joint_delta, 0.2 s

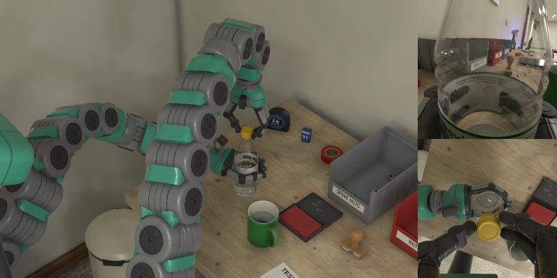R joints 18 11 -10 10 17 35 85, 657 -217 215, 0 0 -100, 6 -100 0, 28, tips 0 -23 144, 12 22 146, -12 23 145. L joints -35 19 21 19 74 25 -48, 654 -263 84, 0 -100 -1, -100 0 0, 0, tips 0 9 142, 12 -4 141, -12 -4 141. Camera -618 -692 1362, 69 31 -65, 40 -92 -2

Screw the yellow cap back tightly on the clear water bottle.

R500499500501500500499499t500500500i500499500m500500499 L497502503500502502495500t500481490i500509497m500509496
